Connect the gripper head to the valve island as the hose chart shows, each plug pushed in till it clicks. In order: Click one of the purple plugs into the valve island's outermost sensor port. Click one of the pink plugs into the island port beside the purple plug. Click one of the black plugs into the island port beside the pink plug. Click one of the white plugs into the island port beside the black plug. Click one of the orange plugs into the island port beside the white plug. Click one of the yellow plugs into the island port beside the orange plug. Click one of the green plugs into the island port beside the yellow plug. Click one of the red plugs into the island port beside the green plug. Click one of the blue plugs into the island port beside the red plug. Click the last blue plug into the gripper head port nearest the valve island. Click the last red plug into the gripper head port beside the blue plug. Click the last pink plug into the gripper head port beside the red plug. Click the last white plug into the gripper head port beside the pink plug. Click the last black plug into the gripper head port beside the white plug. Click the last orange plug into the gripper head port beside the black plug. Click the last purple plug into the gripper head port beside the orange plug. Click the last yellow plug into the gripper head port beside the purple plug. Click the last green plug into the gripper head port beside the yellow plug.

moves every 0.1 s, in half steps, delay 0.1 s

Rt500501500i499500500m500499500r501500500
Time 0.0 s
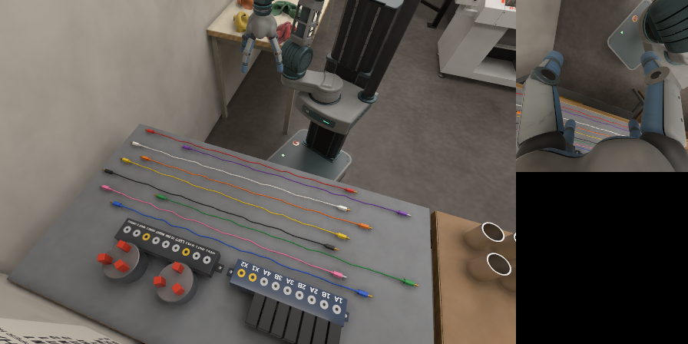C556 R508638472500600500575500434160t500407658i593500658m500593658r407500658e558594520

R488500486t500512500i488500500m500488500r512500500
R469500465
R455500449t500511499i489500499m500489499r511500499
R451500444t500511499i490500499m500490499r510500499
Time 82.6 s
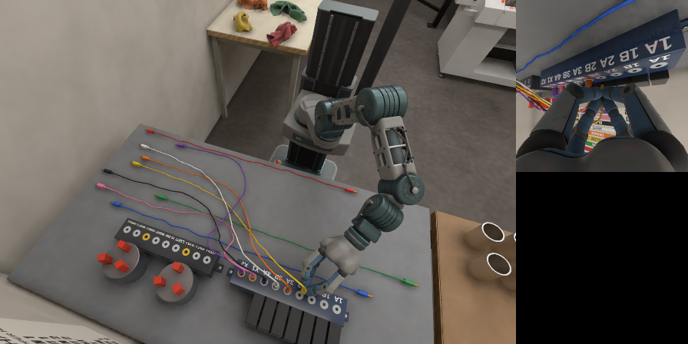C556 R539680280437558448510439421007t500488658i513500658m500515658r486500659e582611373

hold
R500500500m500477487r522500487
hold
Rm500477486r523500486
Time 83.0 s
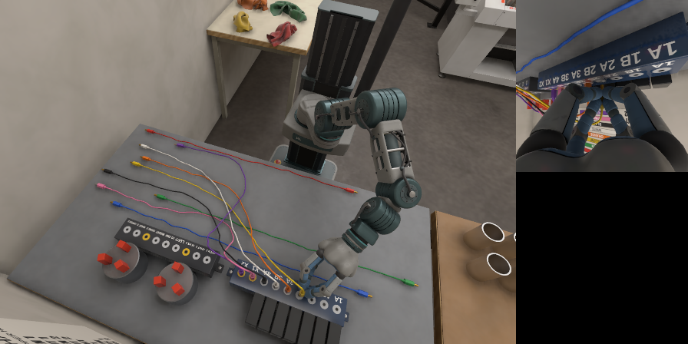C556 R538681280437558448510439421007t500488658i513500658m500515658r486500658e582611373

Rm500476486
R500502502503500505500
R498506502505500509500m500475485r524500485
R500510500505500509500
R500508500m500474485
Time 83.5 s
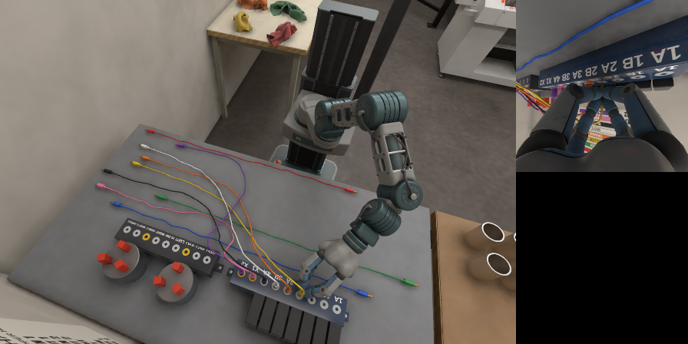C556 R538682280435556449513442420007t500488658i513500658m500515658r486500658e583613372

R500506500m500474484r525500484
hold
R498506500m500473484r526500484
R500506500m500473483r526500483
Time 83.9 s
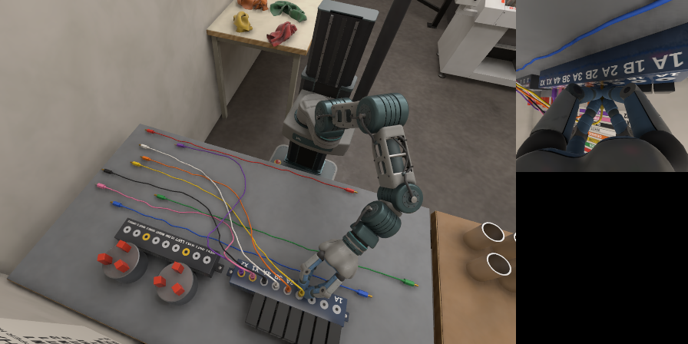C556 R538683280434556449513442419007t500488658i513500658m500515659r486500658e583613371

hold
R500502500m500472483r527500483
Rm500472482r527500482
Rm500471482
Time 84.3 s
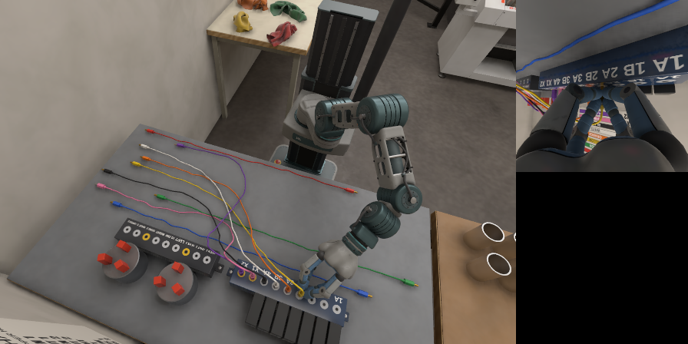C556 R538684280434556449513442420007t500488658i513500658m500514659r486500658e583614371

Rr528500482
Rm500471481
R500506502m500470481r528500481
R500510502r529500481
R500516500m500469480
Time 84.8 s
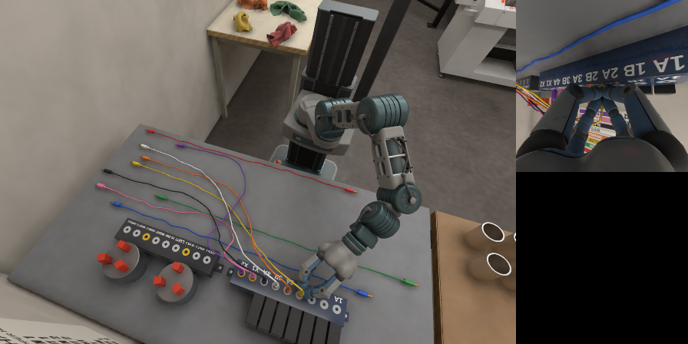C556 R538684280434555449513442420007t500488658i513500658m500514659r486500658e584614371

R500522500r529500481
R500524500505500497500r530500480
R502524502507500493500m500469479
R500524502517500482500t500499500m500468479r530500479
